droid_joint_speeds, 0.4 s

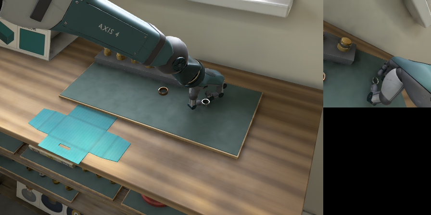R joints 22 45 89 10 0, 679 -238 16, 0 0 -100, 93 -38 0, 19, tips 17 23 106, 17 71 108, 6 44 74. Torso joints 480. Camera 170 -525 584, 53 46 -71, 62 -79 -5

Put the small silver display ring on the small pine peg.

[0.00, 0.03, -0.01, -0.02, 0.00, 0.80, 0.000, 0.000, 0.000, 0.000, 0.000, 0.000, 0.000, 0.000, 0.000, 0.000]
